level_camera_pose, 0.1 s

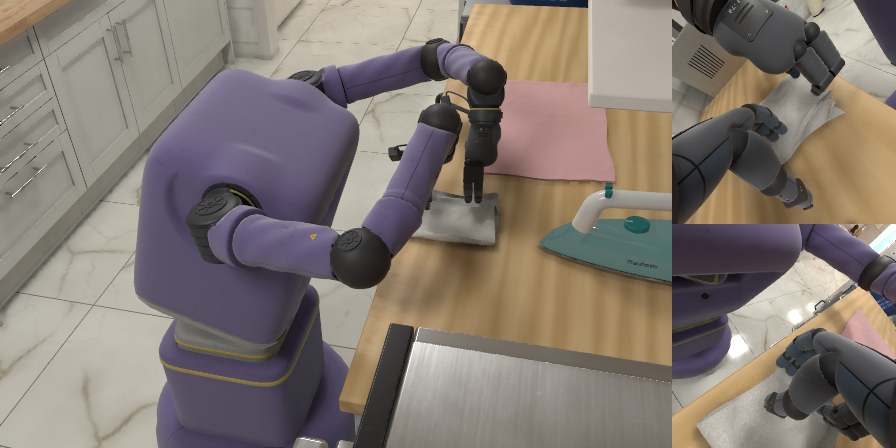R 122 790 1110, 0 98 -19, -1 19 98, 36, tips 17 14 106, 26 66 107, 7 66 107. L 227 797 1163, 7 99 9, 20 -10 97, 75, tips 17 5 106, 26 -86 107, 7 -86 107. Camera 1730, -4 61 79, 100 6 0
R531697527500598481499519598036t500500500i500500500m500500500 L557699541507599509520490597075t500500500i500500500m500500500

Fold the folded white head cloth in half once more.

R531697528500598481499519598037t500501500 L557700541507599509520490597075
